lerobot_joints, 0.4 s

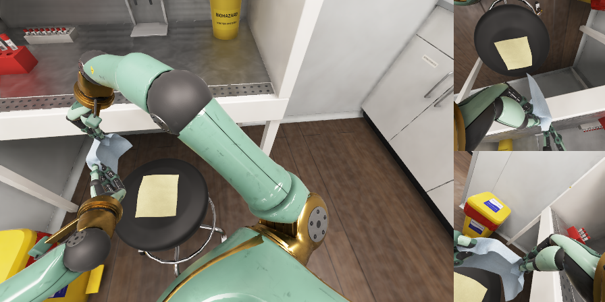R joints 136 -8 -5 62 -143 45 133, 535 -91 853, 0 0 -100, 85 53 0, 0, tips 14 36 106, 18 46 107, 4 38 105. L joints 93 21 85 122 26 69 111, 453 -39 839, 95 -27 14, -1 42 91, 0, tips 11 -29 106, 18 -38 104, 5 -39 105. Torso joints 481. Camera 102 -56 1211, 36 -45 -82, -78 -63 0
{"right_j1.pos": 136.0, "right_j2.pos": -8.1, "right_j3.pos": -4.8, "right_j4.pos": 61.8, "right_j5.pos": -143.3, "right_j6.pos": 45.0, "right_j7.pos": 133.4, "right_grip.pos": 0, "right_thumb_x.pos": 14.2, "right_thumb_y.pos": 35.6, "right_thumb_z.pos": 105.7, "right_index_x.pos": 17.7, "right_index_y.pos": 46.1, "right_index_z.pos": 106.5, "right_middle_x.pos": 3.9, "right_middle_y.pos": 38.3, "right_middle_z.pos": 105.4, "left_j1.pos": 93.1, "left_j2.pos": 21.4, "left_j3.pos": 84.7, "left_j4.pos": 122.0, "left_j5.pos": 25.9, "left_j6.pos": 69.2, "left_j7.pos": 111.3, "left_grip.pos": 0, "left_thumb_x.pos": 11.3, "left_thumb_y.pos": -29.2, "left_thumb_z.pos": 105.6, "left_index_x.pos": 17.7, "left_index_y.pos": -38.4, "left_index_z.pos": 104.2, "left_middle_x.pos": 5.0, "left_middle_y.pos": -39.1, "left_middle_z.pos": 105.5, "t1.pos": 480.6}

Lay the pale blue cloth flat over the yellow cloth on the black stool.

{"right_j1.pos": 132.9, "right_j2.pos": -4.3, "right_j3.pos": -1.8, "right_j4.pos": 59.6, "right_j5.pos": -143.9, "right_j6.pos": 47.8, "right_j7.pos": 123.5, "right_grip.pos": 0, "right_thumb_x.pos": 13.7, "right_thumb_y.pos": 48.2, "right_thumb_z.pos": 101.9, "right_index_x.pos": 16.7, "right_index_y.pos": 36.5, "right_index_z.pos": 103.4, "right_middle_x.pos": 4.1, "right_middle_y.pos": 35.6, "right_middle_z.pos": 103.7, "left_j1.pos": 101.8, "left_j2.pos": 28.3, "left_j3.pos": 91.2, "left_j4.pos": 114.1, "left_j5.pos": 59.5, "left_j6.pos": 57.2, "left_j7.pos": 97.3, "left_grip.pos": 1, "left_thumb_x.pos": 14.2, "left_thumb_y.pos": -48.8, "left_thumb_z.pos": 98.9, "left_index_x.pos": 16.2, "left_index_y.pos": -28.8, "left_index_z.pos": 100.1, "left_middle_x.pos": 4.4, "left_middle_y.pos": -33.4, "left_middle_z.pos": 102.3, "t1.pos": 480.6}
